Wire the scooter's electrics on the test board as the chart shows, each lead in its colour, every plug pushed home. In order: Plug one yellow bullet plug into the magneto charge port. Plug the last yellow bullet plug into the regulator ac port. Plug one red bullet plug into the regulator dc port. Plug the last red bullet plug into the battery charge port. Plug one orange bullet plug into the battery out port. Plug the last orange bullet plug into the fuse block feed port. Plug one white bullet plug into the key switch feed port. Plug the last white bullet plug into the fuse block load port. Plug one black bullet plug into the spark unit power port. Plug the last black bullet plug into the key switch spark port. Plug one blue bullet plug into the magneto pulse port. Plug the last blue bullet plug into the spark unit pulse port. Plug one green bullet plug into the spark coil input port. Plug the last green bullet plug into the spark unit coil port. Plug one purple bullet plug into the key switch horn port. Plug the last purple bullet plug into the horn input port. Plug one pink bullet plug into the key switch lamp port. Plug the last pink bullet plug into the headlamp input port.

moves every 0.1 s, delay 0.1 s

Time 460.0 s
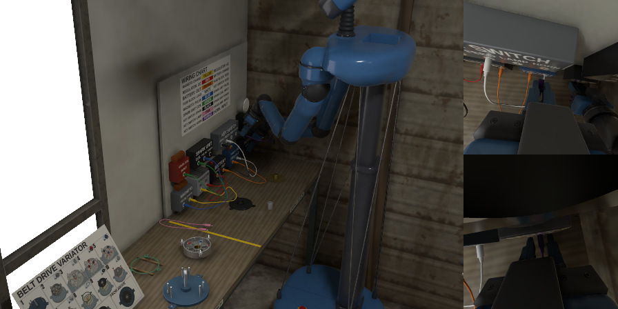C524 R526803938455587522544500590027e613745873 L515765901455587522543500590011e566729814

L496499503
L496499503
hold
L499500501
L499500501
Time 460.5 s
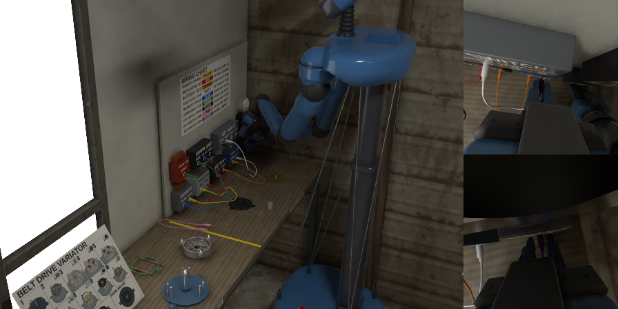C524 R526803938455587522544500590027e613745873 L513764902455587522543500590011e565728815

hold
L499499500
L498500500
L498500501
hold
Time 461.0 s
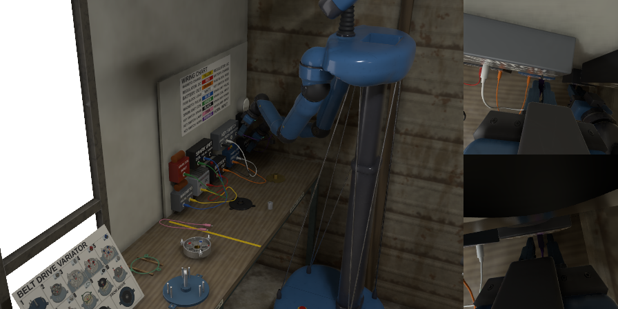C524 R526803938455587522544500590027e613745873 L512764903455587522543500590011e565728816

L498500501
hold
L498500501
L497500502
hold
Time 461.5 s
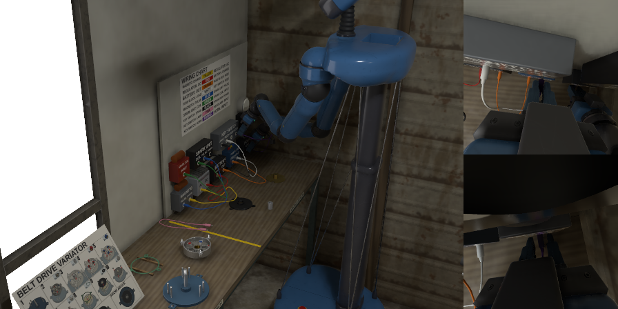C524 R526803938455587522544500590027e614745873 L512764903455587522543500590011e564727816

R500500500 L497500502
L496500502
L496500502
L499500501500500500500
hold
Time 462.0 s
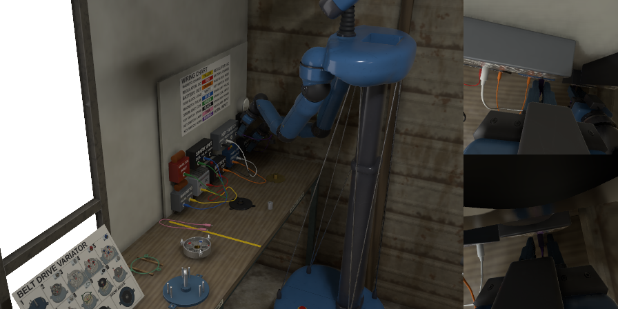C524 R527803937455587522544500590027e614745873 L511764903456587521543500590011e564727816

hold
hold
hold
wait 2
L499500501501500501500
L498500501
